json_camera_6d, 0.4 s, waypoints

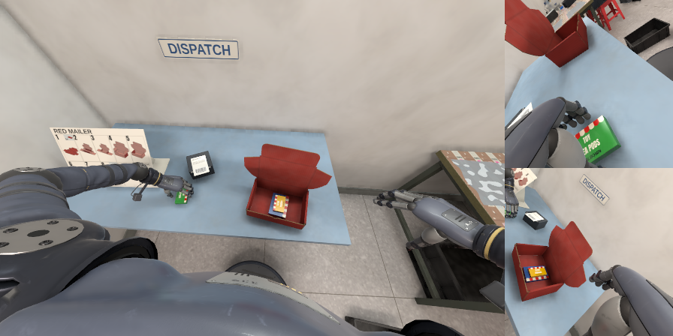R 356 135 421, -7 40 91, -40 -85 34, 96, tips 15 -12 123, 21 106 124, 4 107 125, -12 107 122, -28 104 102. L -349 134 819, 0 57 82, -100 3 -2, 77, tips 15 -1 125, 21 -93 125, 4 -93 125, -12 -94 122, -27 -91 108. Base. Camera 1572, 0 -57 -82
{"right": {"position": [0.356, 0.135, 0.421], "rotation": [-0.913, 0.342, -0.223, -0.402, -0.850, 0.341], "gripper": 0.096, "thumb": [0.015, -0.012, 0.123], "index": [0.021, 0.106, 0.124], "middle": [0.004, 0.107, 0.125], "ring": [-0.012, 0.107, 0.122], "little": [-0.028, 0.104, 0.102]}, "left": {"position": [-0.349, 0.134, 0.819], "rotation": [0.035, 0.819, -0.573, -0.999, 0.029, -0.020], "gripper": 0.077, "thumb": [0.015, -0.001, 0.125], "index": [0.021, -0.093, 0.125], "middle": [0.004, -0.093, 0.125], "ring": [-0.012, -0.094, 0.122], "little": [-0.027, -0.091, 0.108]}, "base": [0.000, 0.000, 0.000]}

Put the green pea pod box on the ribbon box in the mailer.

{"right": {"position": [0.357, 0.135, 0.421], "rotation": [-0.913, 0.342, -0.224, -0.402, -0.850, 0.341], "gripper": 0.096, "thumb": [0.015, -0.012, 0.123], "index": [0.021, 0.105, 0.124], "middle": [0.004, 0.107, 0.125], "ring": [-0.012, 0.106, 0.121], "little": [-0.029, 0.104, 0.103]}, "left": {"position": [-0.349, 0.137, 0.823], "rotation": [0.035, 0.819, -0.573, -0.999, 0.029, -0.020], "gripper": 0.078, "thumb": [0.015, 0.000, 0.125], "index": [0.021, -0.093, 0.125], "middle": [0.004, -0.094, 0.125], "ring": [-0.012, -0.094, 0.122], "little": [-0.028, -0.095, 0.107]}, "base": [0.000, 0.000, 0.000]}
